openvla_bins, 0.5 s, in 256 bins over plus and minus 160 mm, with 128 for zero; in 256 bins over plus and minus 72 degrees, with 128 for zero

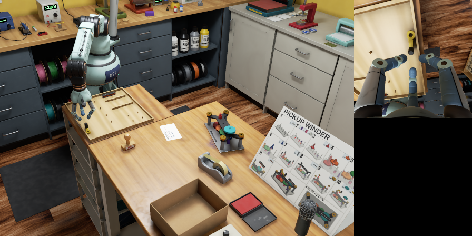R -448 -11 1695, -3 83 56, -99 -10 10, 30, tips 0 -23 147, 20 12 147, -20 11 147. Base. Camera 1824, 1 -83 -56

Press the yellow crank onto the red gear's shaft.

132 135 129 128 128 128 54 128 128 128 128 128 128 128 128 128 128 128 128
